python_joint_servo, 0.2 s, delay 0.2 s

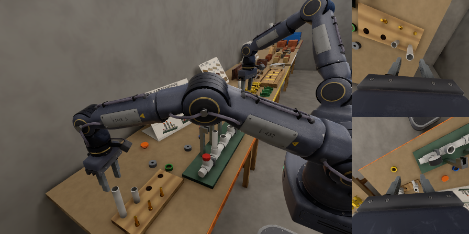R joints 22 22 -2 91 -20 60 6, 445 -421 242, 0 0 -100, 36 93 0, 52. L joints 15 59 -13 35 -8 79 -5, 632 434 195, 0 0 -100, -25 97 0, 49. Torso joints 593. Base. Camera 182 667 628, 53 -72 -45, -83 -55 -9
right.servo_j([0.377, 0.389, -0.043, 1.585, -0.346, 1.046, 0.111])
right.gripper.move(0.052)
left.servo_j([0.258, 1.036, -0.229, 0.615, -0.133, 1.378, -0.088])
left.gripper.move(0.049)
torso.move(0.593)
base.move(0.000, 0.000, 0.000)

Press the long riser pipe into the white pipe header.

left.servo_j([0.258, 1.042, -0.230, 0.626, -0.134, 1.358, -0.085])
